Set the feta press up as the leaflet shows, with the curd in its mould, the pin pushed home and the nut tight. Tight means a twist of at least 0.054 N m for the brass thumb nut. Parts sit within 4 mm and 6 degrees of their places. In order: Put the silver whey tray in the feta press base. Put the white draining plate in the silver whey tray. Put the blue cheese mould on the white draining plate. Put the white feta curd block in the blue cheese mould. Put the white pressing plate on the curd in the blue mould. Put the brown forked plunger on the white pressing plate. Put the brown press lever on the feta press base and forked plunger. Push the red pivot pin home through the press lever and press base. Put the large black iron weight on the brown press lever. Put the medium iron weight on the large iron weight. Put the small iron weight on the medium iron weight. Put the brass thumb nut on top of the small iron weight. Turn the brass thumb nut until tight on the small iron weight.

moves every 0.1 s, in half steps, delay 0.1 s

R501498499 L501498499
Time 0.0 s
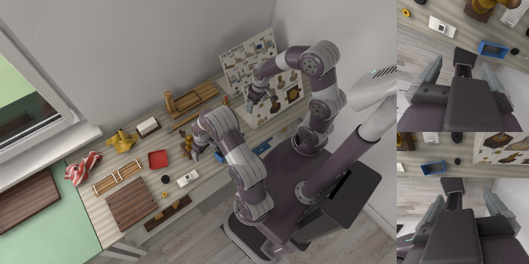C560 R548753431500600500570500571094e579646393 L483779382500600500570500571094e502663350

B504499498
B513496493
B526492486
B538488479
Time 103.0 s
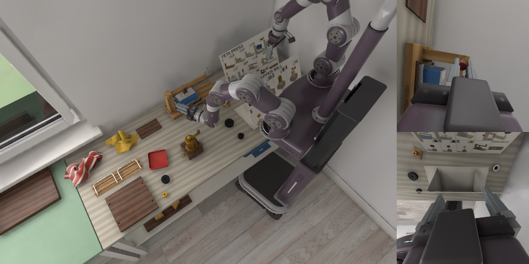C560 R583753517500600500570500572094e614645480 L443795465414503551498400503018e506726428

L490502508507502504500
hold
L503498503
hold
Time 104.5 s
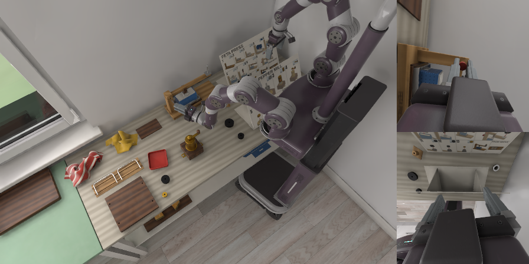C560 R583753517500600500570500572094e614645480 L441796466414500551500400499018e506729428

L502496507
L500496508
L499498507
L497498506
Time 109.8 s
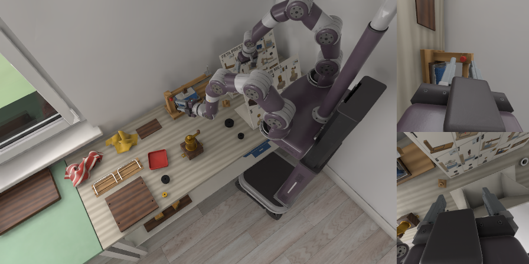C560 R542771509500598518594494534089e584661481 L447789464420534549489411544034e508702427

R412552487513532512500 L515476465461508489500
R420552489513526512500 L514476464461508489500
R434552483512516511496 L512476463464510489500
R454550474510508507500 L511478458465512487500
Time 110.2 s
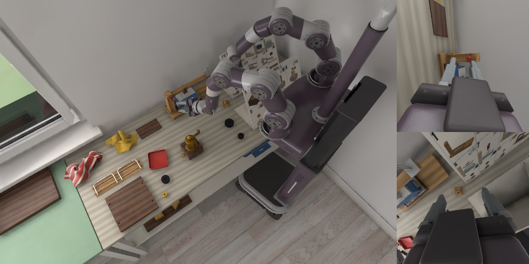C560 R523783507499596528599497511087e569676478 L450784456426553541486428568034e511687423

R468552460510502504500 L511480456464512486500
R480556444511498502500 L512480457465512485500
R493558431513498504495 L512478454471508479500
R502558421513500504500 L515474448475502471500
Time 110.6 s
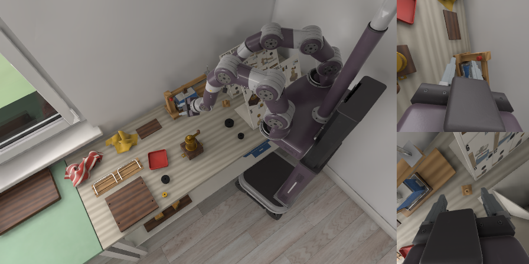C560 R515795498499594535600499507083e561689471 L452780447435569532487449585034e514676417

R510556415513500504500 L520470442476500467500
R516554412513498504500 L524468444477498466500
R520556413510498501500 L527468446480498466500
R523560415504500501500 L533464449481498464500
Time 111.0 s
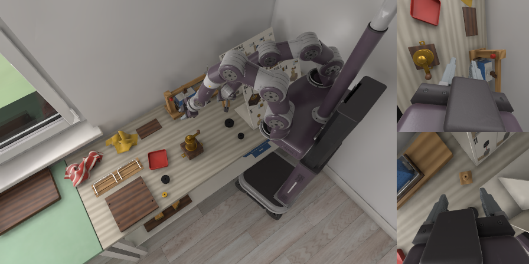C560 R517809477497589546600500507078e558702452 L456774434456588517477470593034e518664410

R522562425501500501500 L537462450483500463500
R516562438 L542462451484500461500
R511556456 L542466457487500464500
R507546474 L537468463489500468500
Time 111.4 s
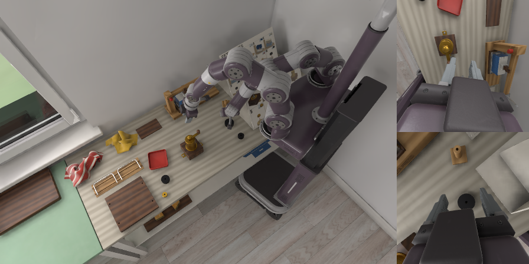C560 R520823462497588548600500507078e559715443 L464766423481598507471488595034e521658406

R505530488 L533474470492500473500
R503512497 L529480475492500479500
L520486483494500486500
hold
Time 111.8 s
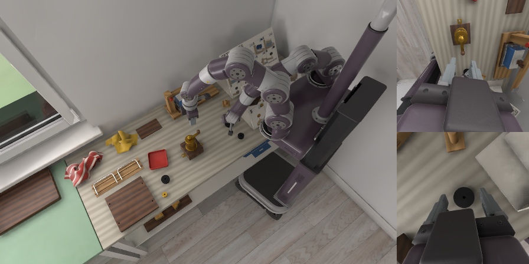C560 R521828460497588547600500507078e559719442 L470762418497600501470498595034e521657405

hold
L503498500499500499500
hold
hold
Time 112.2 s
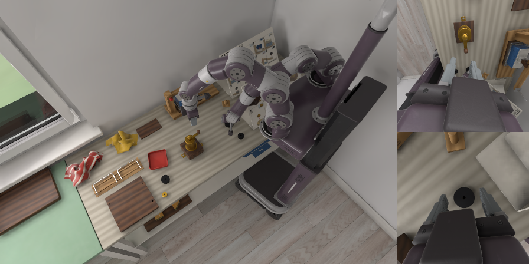C560 R521828460497588547600500507078e559719442 L471762417500600500470500595034e521657405

hold
hold
R506496500 L504498501
hold
hold
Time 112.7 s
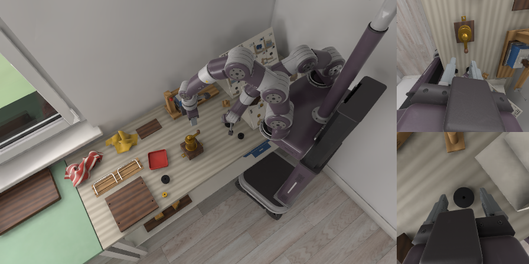C560 R521828460497588547600500507078e559718442 L471762417500600500470500595034e521657405

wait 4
R501520499
R501538499
R501534499
R501520499
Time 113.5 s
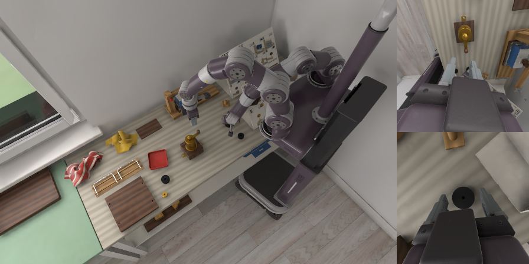C560 R521832460497588547600500507078e559723442 L471762417500600500470500595034e521657405

R503508500
hold
hold
hold
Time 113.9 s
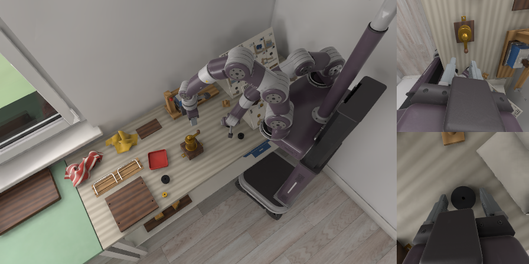C560 R521835459497588547600500507078e559725442 L471762417500600500470500595034e521657405

R503500500500500500467
hold
R503498500
hold
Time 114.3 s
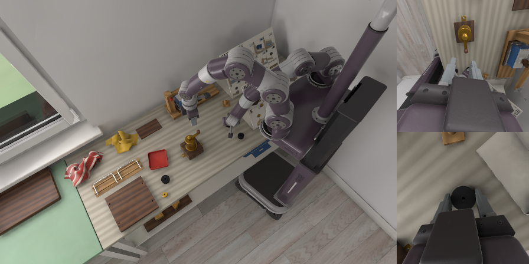C560 R521835459497588547600500507057e559726442 L471762417500600500470500595034e521657405

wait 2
R503492500
R503472500
R500452500
R500462500
R503482500
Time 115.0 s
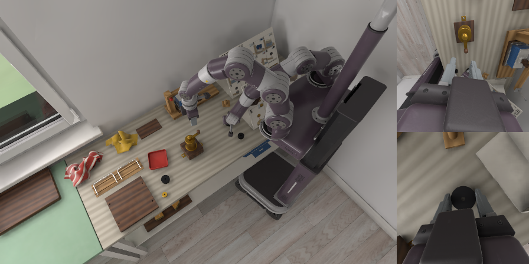C560 R521829459496588547600500508057e559719442 L471762417500600500470500595034e521657405

hold
hold
R499478504500498500500
R495458512500494500500
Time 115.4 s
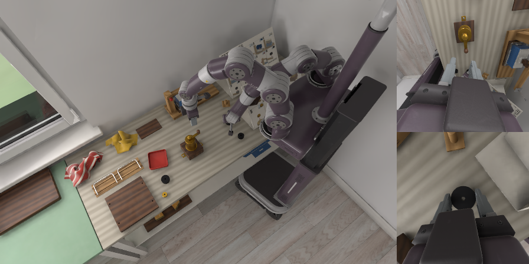C560 R521828460497588547600500508057e559717442 L471762417500600500470500595034e521657405

R488442525499490501500
R482434538499488501500
R477428552500488500500
R470424562500488500500
